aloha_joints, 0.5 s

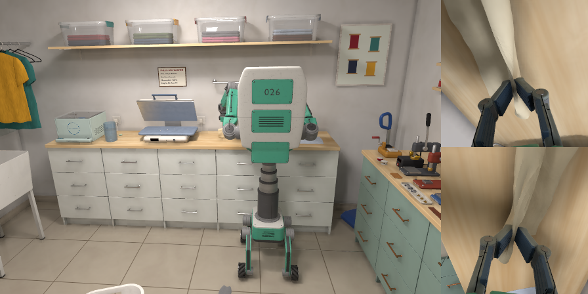R joints 125 -6 62 83 119 68 -1, 492 66 96, 19 -3 -98, 96 -22 19, 4. L joints 145 -3 -18 98 26 -41 44, 558 374 96, 19 -4 -98, -95 26 -20, 3. Torso joints 229. Base. Camera -2179 122 827, 94 10 -31, 10 -99 -2
[2.534, -0.056, -0.309, 1.707, 0.459, -0.722, 0.775, 0.03, 2.178, -0.098, 1.085, 1.451, 2.083, 1.179, -0.012, 0.03, 0.229, 0.000, 0.000, 0.000]

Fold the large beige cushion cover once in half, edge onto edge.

[2.596, -0.079, -0.338, 1.615, 0.520, -0.755, 0.901, 0.00, 2.209, -0.101, 1.103, 1.261, 2.017, 1.252, -0.251, 0.02, 0.229, 0.000, 0.000, 0.000]
